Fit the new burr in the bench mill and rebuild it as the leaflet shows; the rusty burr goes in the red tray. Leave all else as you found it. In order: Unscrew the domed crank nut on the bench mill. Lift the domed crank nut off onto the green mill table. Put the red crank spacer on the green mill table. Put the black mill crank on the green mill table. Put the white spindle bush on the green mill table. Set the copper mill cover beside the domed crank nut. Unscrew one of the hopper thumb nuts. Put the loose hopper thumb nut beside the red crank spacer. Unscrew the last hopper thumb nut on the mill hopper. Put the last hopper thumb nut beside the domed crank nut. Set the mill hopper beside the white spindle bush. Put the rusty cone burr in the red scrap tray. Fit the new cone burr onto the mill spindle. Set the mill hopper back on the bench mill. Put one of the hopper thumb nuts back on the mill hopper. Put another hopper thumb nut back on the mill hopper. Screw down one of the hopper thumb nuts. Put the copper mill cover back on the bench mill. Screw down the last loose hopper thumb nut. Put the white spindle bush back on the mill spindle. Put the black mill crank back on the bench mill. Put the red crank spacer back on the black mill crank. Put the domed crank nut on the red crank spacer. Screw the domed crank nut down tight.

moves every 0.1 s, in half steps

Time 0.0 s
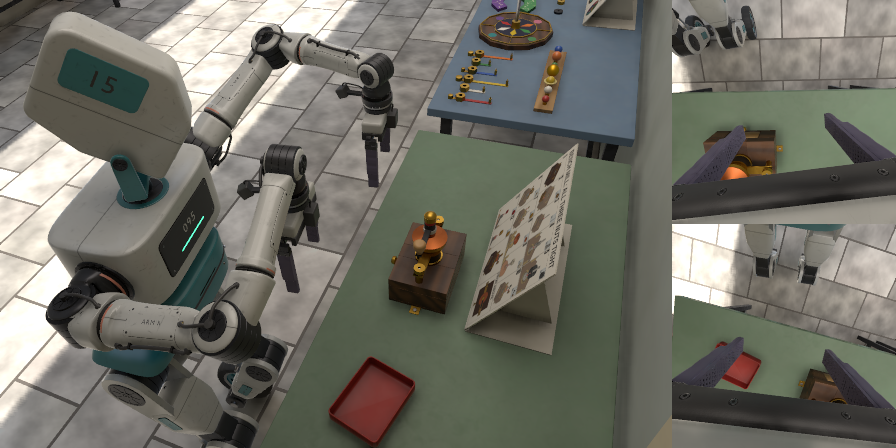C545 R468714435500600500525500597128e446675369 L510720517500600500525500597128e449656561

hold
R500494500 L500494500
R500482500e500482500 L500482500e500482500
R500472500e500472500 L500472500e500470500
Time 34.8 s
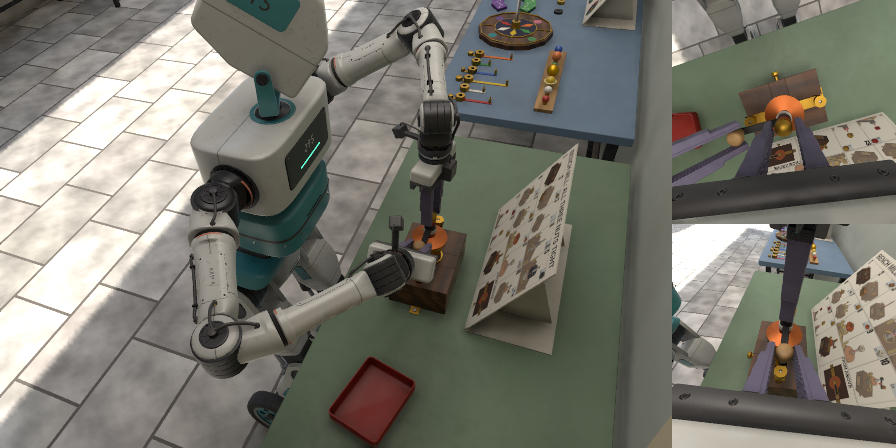C545 R530725453532557576592500461029e439692373 L537721471500600500560500580035e537647546

L500500500500618500500
L500500500500618500500e514524501
L500502500500616500500
L500500500500616500500e510522500
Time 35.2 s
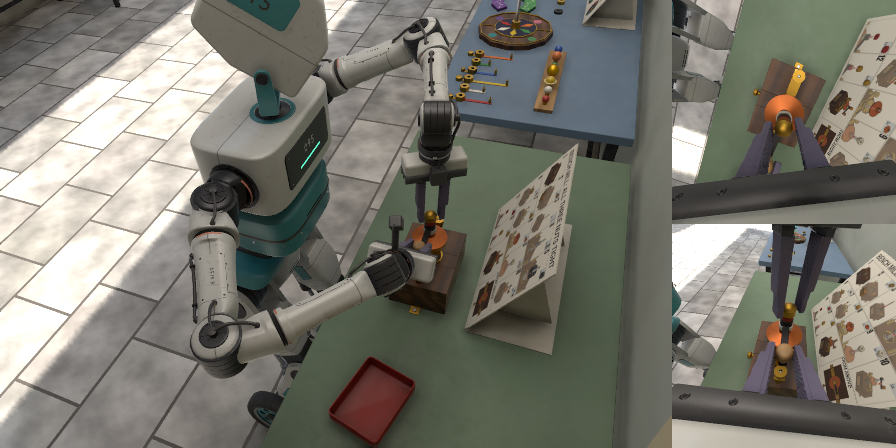C545 R530725453532557576592500461029e439692374 L537721471499600500600501503035e540652546

L500500500500618500500
L500500500498618500500e510522500
L500500500498618500500
L500500500500618498500e507520497
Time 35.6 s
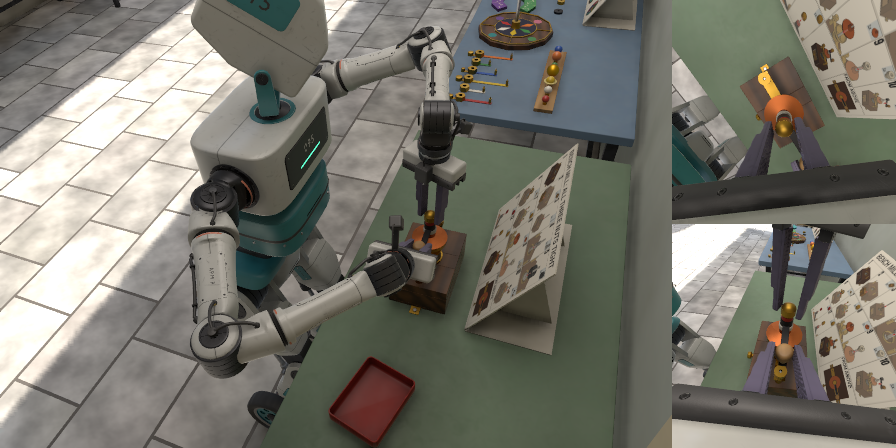C545 R530725453532557576592500461029e439692373 L537720471499600500565500424035e543658546

L500502500500618498500
L500500500500618500500e507518497
L500500500500618500500
L500500500500618500500e505516497
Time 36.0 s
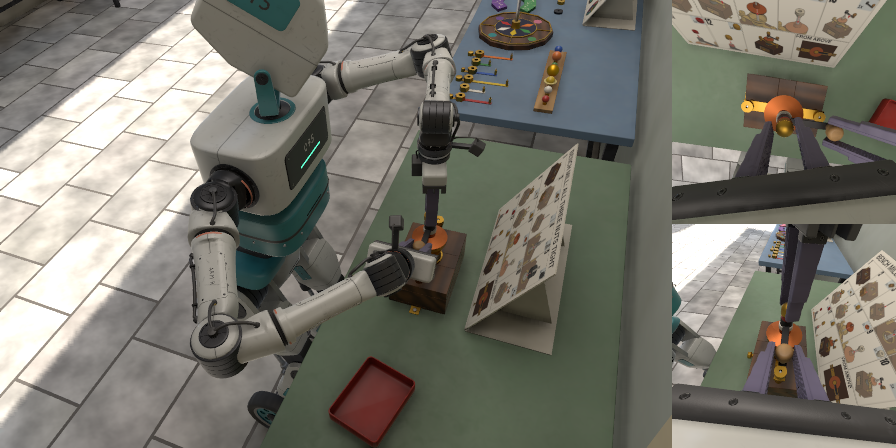C545 R530725453532557576592500461029e439692374 L537721471500600500480500402035e544662545

L498502500500618500500
L500500500500616500500
L500500500500616500500e504514501
L500500500500610500481
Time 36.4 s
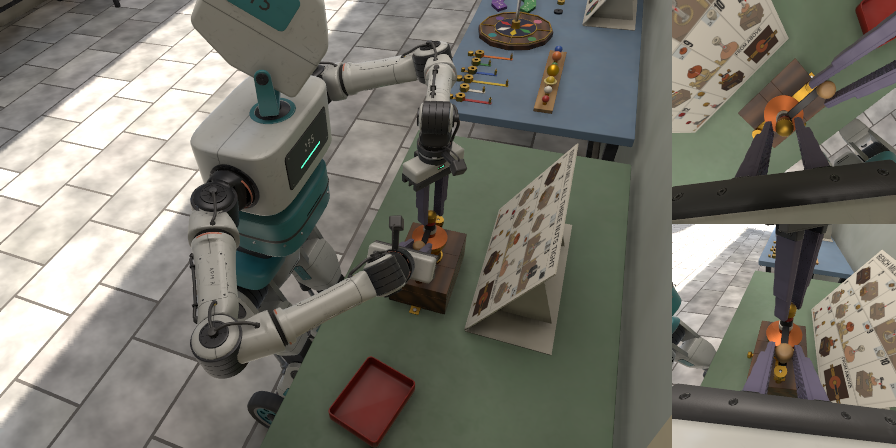C545 R530725453532557576592500461029e439692374 L537721471500600500412500453035e545666545

L500500500500568500500
L500500500500524500500
hold
L500500500
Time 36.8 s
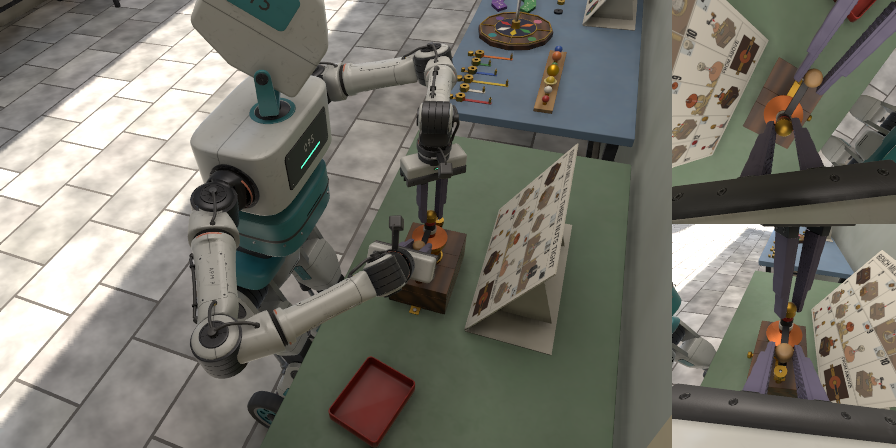C545 R530725453532557576592500461029e439692374 L537721471500600500404500472027e545667544

hold
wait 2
L500500500500450500500e498490501
L500500500500400500500
L500500500500384500500e496482507
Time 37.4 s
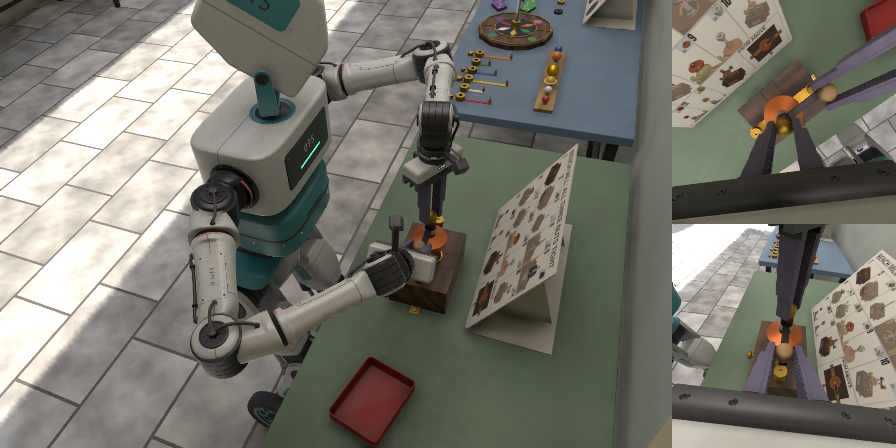C545 R530725453532557576592500461029e439692373 L537721471500600500428500430027e545665545

L500500500500382500500
L500500500500382500500
L500500500500382500500e495482505
L500500500500382500500
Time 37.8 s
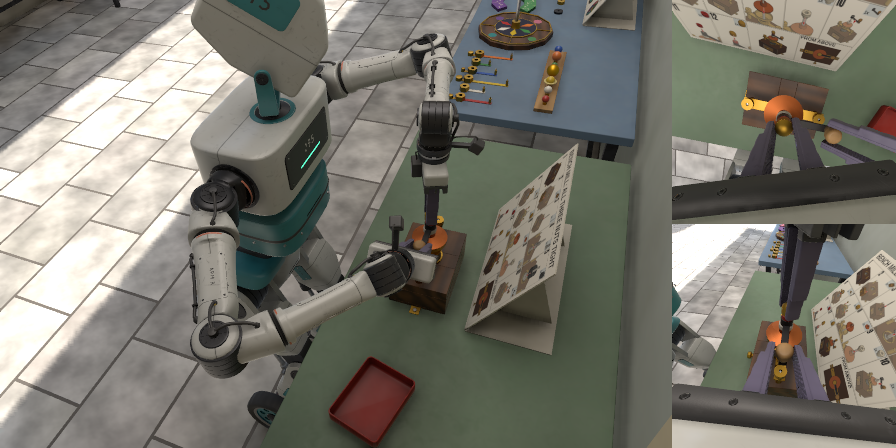C545 R530725453532557576592500461029e439692373 L537721471500600500509500400027e544662545

L500500500500382500500e493478504
L500500500500382502500
L500500500500382502500e493480504
L500500500500382500500
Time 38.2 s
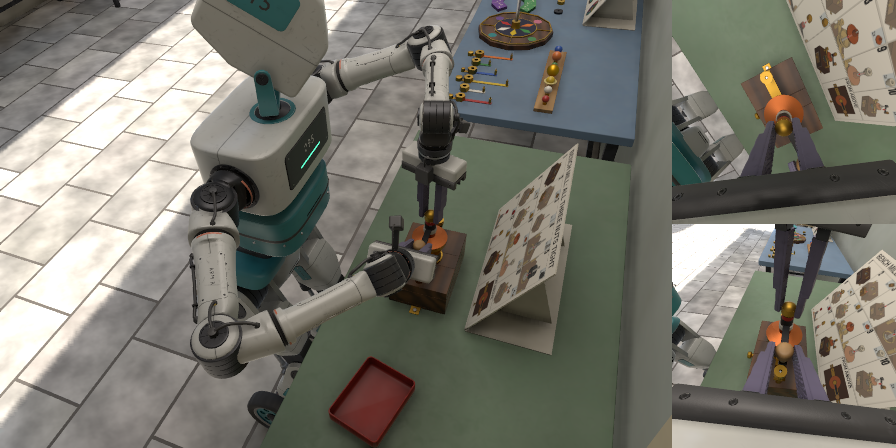C545 R530725453532557576592500461029e439692373 L537721471500600500584500445027e542657546

L500500500500382500500e490476500
L500500500500382500500
L500500500500382500500e488476499
L500500500500382500500
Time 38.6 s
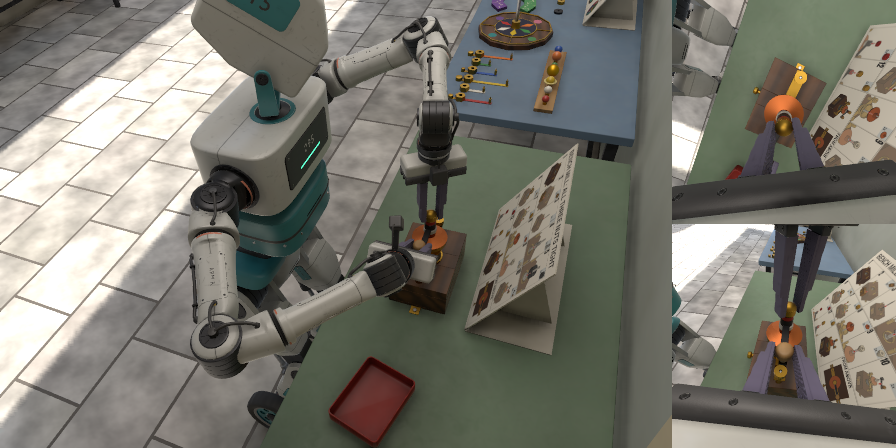C545 R530725453532557576592500461029e439692373 L537720471500600500595500531027e540652546

L498500500500382502500e486474499
L498500500500382502500
L498500500500384502500e484472498
L500500500500384502500
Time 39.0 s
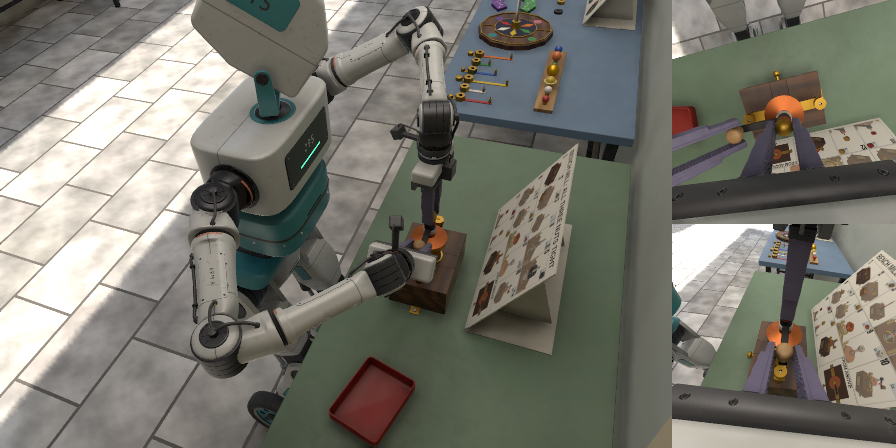C545 R530725453532557576592500461029e439692374 L537720471500600500536500593027e537646546

L500500500500382500500e482472498
L500500498500382500500
L500500500500382500500e476470496
L500500500498382500500
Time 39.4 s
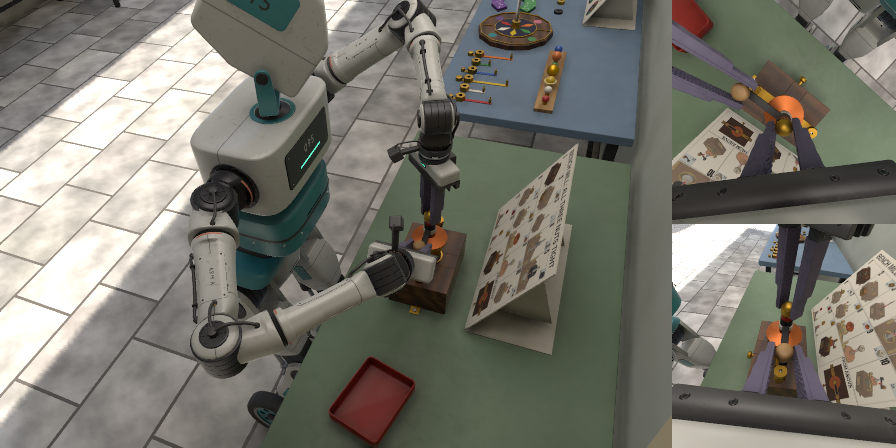C545 R530725453532557576592500461029e439692374 L537720471500600500449500586027e532640544

L500500500498390500514e473470494
L500500500500432500508
L500500500500476500500
hold
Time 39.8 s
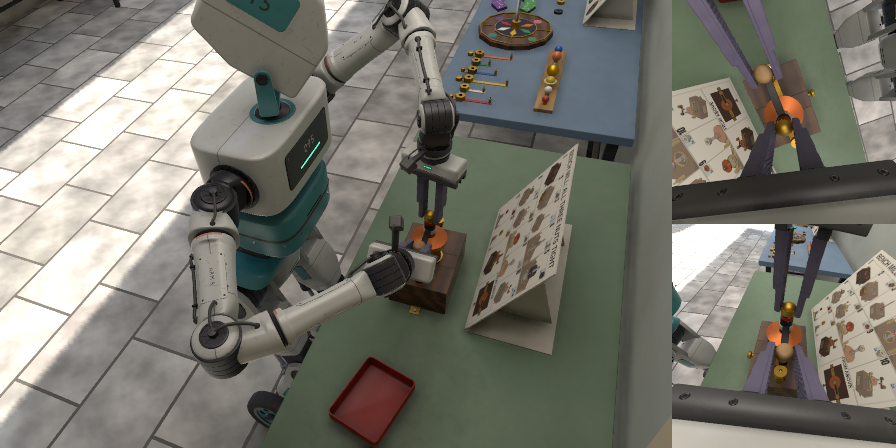C545 R530725453532557576592500461029e439692373 L537720471500600500418500557038e528636544

hold
hold
L500500498500510500500
L500500498500550500500
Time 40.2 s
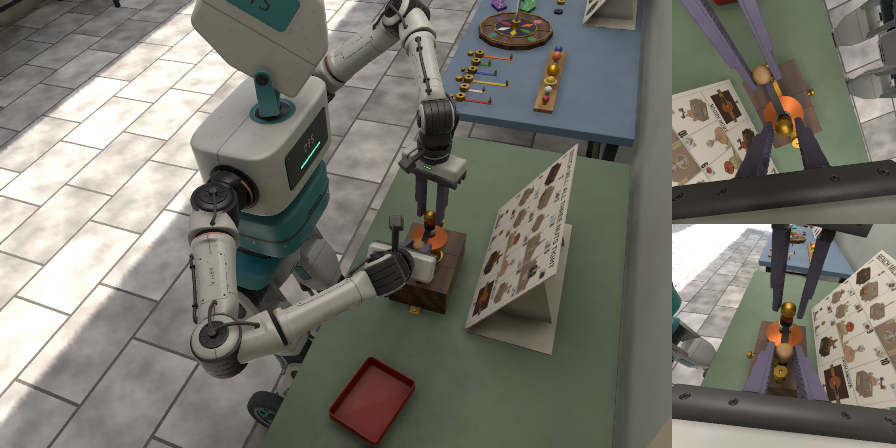C545 R529725453532557576592500461029e439692373 L537720471500600500423500564035e529636544

L500500500500594500500e523524507
L500500502500614500500
L500500502500618500500e525530508
L500500500500618500500
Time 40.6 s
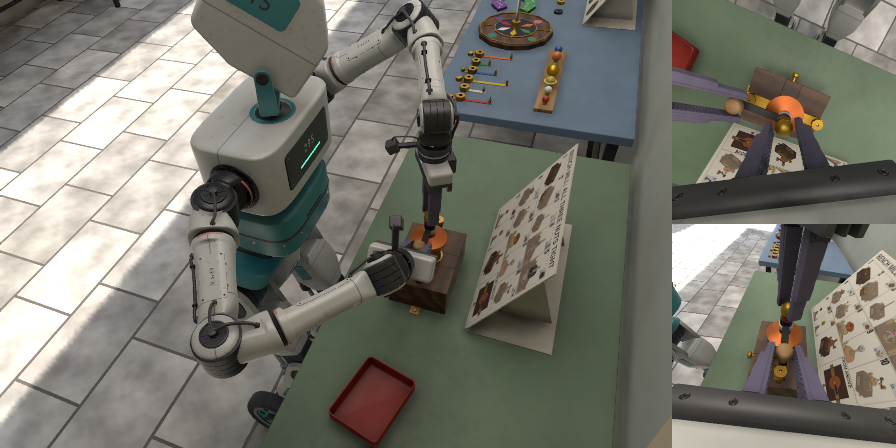C545 R530725453532557576592500461029e439692374 L537720471500600500498500600035e534642545

L500500500500618500500e520528503
L500500500500616500500
L500500500500616500500e516526502
L502502500500618500500
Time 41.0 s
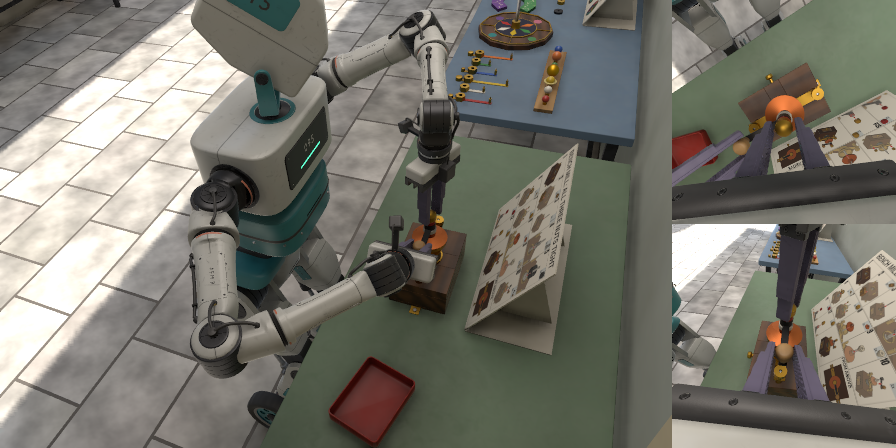C545 R530725453532557576592500461029e439692374 L537720471500600500576500565035e538648546

L502500500500618500500e513524499
L500500500500618500500
L498500500500618498500
L500502500500618498500e509520498
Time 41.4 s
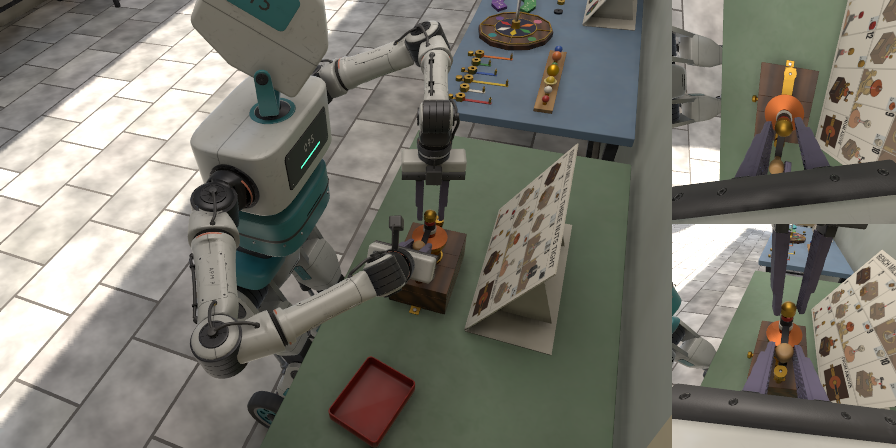C545 R530725453532557576592500461029e439692374 L537720471500600500598500480035e541654546

L500502500500618500500
L500500500500618500500e508520500
L502500500500616500500
L500500500500616500500e507520497
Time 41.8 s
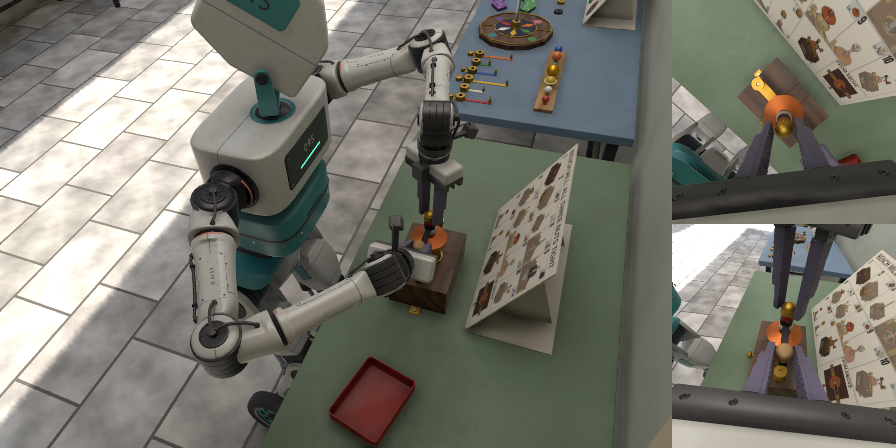C545 R530725453532557576592500461029e439692374 L537720471500600500546500411035e543659546

L500500500500618500500
L500500500500618500500e505516497
L500500500500618500500
L500500500498618500500
